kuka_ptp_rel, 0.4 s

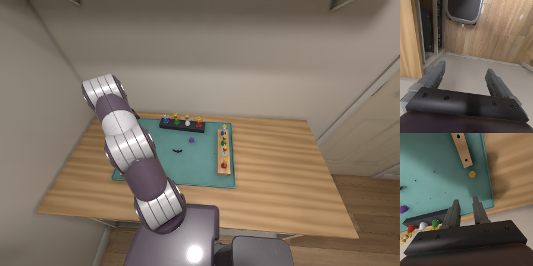R joints 54 42 17 78 -16 35 59, 330 -613 925, -4 -21 -98, 98 -18 0, 31. L joints -16 3 28 95 0 54 16, 404 88 1074, 0 0 -100, 0 100 0, 94. Torso joints 727. Base. Head -86 52. Camera -53 -77 1596, 4 -61 -79, -100 -7 0

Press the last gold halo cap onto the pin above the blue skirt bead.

R: PTP_REL {A1 -3.78, A2 4.79, A3 1.20, A4 -3.07, A5 -2.37, A6 -1.93, A7 5.78}
L: PTP_REL {A1 -0.03, A2 -0.08, A3 0.01, A4 0.08, A5 -0.01, A6 -0.02, A7 0.04}
